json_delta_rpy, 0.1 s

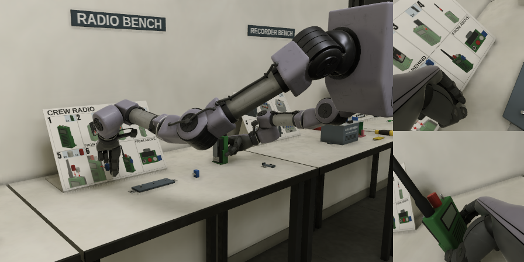R 678 105 843, -14 85 -50, 99 17 1, 54, tips 15 13 124, 24 82 125, 5 82 125, -12 43 55, -28 40 51. L 580 589 855, -1 1 -100, -97 24 2, 6, tips 15 -34 124, 21 -54 126, 5 -57 125, -12 -41 57, -27 -39 52. Base. Camera -640 875 1229, 88 -43 -19, -44 -90 -1

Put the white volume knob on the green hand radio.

{"right": {"grip": 0.41}, "left": {"position": {"x": 9.8, "y": -24.8, "z": 7.0}, "rotation": {"roll": -0.4, "pitch": 1.3, "yaw": -4.0}, "grip": 0.00}}
